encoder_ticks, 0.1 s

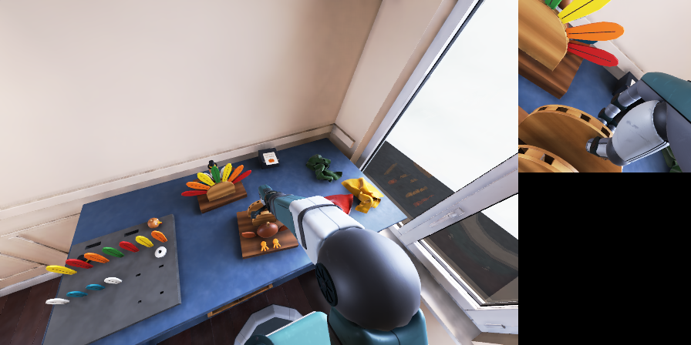R joints -83 39 104 -6 -1, 124 615 172, 2 9 -100, 11 99 9, 10, tips 15 35 124, 21 59 125, 4 59 126. Torso joints 667. Base. Head 70 50. Camera -34 246 855, 22 60 -77, 94 -34 0
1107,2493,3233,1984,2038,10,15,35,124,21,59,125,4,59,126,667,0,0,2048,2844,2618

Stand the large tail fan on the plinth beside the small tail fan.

1107,2497,3231,1982,2038,0,15,51,119,20,50,122,4,52,123,667,0,0,2048,2844,2618
